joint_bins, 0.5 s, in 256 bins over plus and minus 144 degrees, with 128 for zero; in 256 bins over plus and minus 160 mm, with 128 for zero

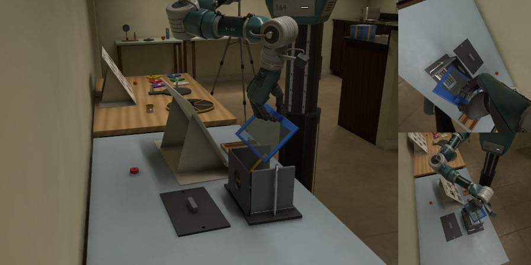R joints 69 10 -89 92 73 -101 115, 405 88 264, -58 15 -80, 62 -56 -55, 9, tips 15 34 124, 24 57 126, 6 58 125, -10 42 56, -22 42 51. Torso joints 902. Base. Camera 1371 460 575, -80 -50 -33, -53 85 -2

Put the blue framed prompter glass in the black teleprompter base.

128 128 128 128 128 128 128 0 128 128 128 128 128 128 128 128 128 128 128 128 128 128 128 128 128 128 128
